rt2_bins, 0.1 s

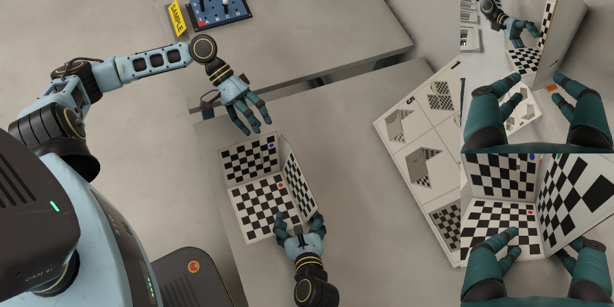R 455 -5 36, 33 79 -51, 94 -26 21, 58, tips 19 -37 131, 19 37 131, -19 36 131, -19 -35 131. L 462 224 140, 21 -84 -50, -14 49 -86, 48, tips 18 32 131, 19 -33 132, -19 -33 131, -19 32 131. Base. Camera 236 -164 938, 15 40 -91, 89 -44 -4

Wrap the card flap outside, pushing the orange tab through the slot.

0 128 128 128 128 128 128 127 128 128 128 128 128 128 128 128 128 128 128 128 134 133 126 128 141 132 190 128 124 128 128 132 128 128 131 128 128 125 128 128 128 128
